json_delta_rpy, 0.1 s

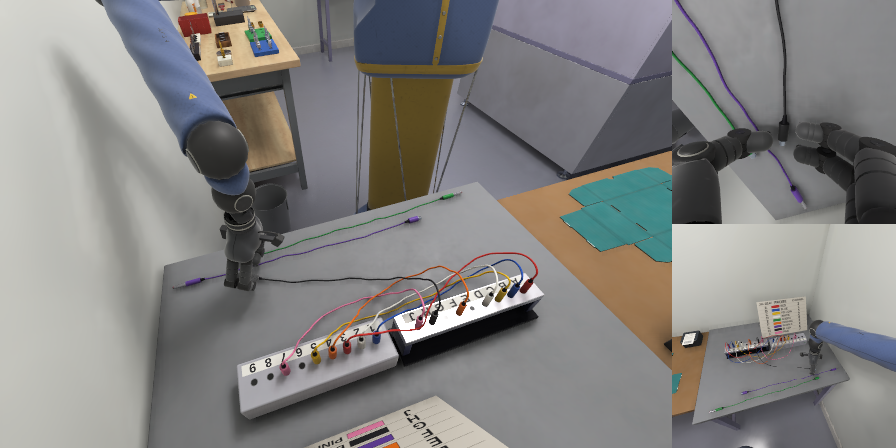R 785 -356 38, 0 -14 -99, 100 0 0, 25, tips 0 -24 159, 15 23 160, -15 23 160. Base. Camera 1154 -40 652, -66 -17 -73, -19 98 -5

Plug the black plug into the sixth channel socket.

{"arm": {"position": {"x": 0.1, "y": -0.4, "z": -3.7}, "rotation": {"roll": -0.3, "pitch": 0.0, "yaw": -0.4}}}
